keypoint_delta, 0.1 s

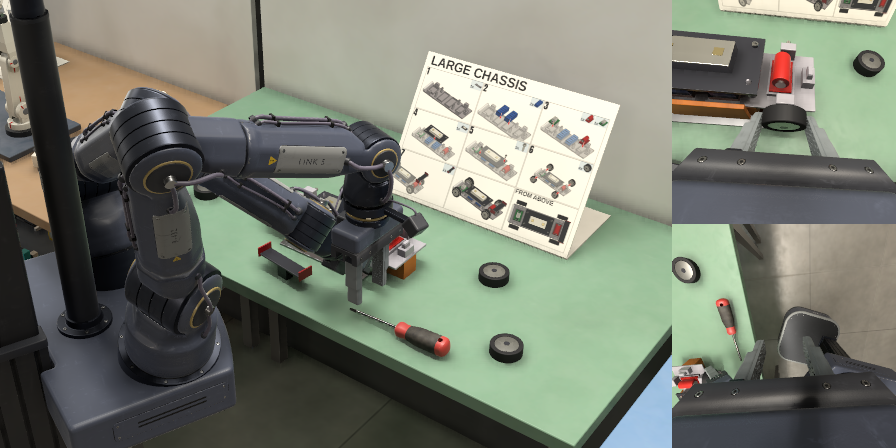R 36 884 1201, 0 100 0, -62 0 -78, 48. L 44 1044 1492, 44 71 56, 78 0 -62, 55. Base. Camera 1101, -1 54 84, 100 1 0

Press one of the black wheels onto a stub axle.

R500500500 L499500499493499505508500493
